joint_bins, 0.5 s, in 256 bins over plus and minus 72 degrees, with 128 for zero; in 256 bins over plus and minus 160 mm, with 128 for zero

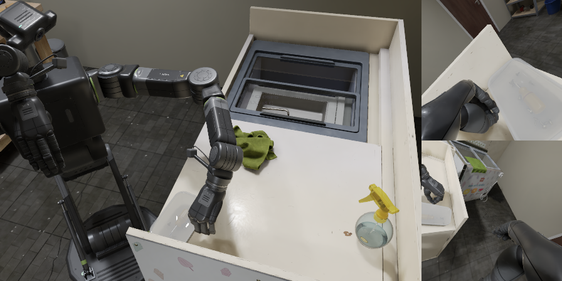R joints 138 19 -87 101 -80 94 -98, 370 3 323, 0 0 -100, 100 0 0, 96, tips 15 -12 123, 21 106 124, 4 106 125, -13 107 122, -28 104 102. L joints 98 51 -99 71 123 -62 -50, 566 284 50, 0 0 -100, -47 88 0, 0, tips 14 -42 124, 21 -52 125, 3 -50 125, -12 -51 122, -28 -53 110. Torso joints 320. Camera 1079 104 919, -65 28 -70, 45 89 -5

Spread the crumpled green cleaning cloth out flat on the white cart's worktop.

128 128 128 128 128 128 128 255 128 128 128 128 128 128 128 128 128 128 128 128 128 128 128 131 126 130 123 129 122 127 10 127 137 129 128 120 129 128 120 129 128 121 128 128 122 128 128
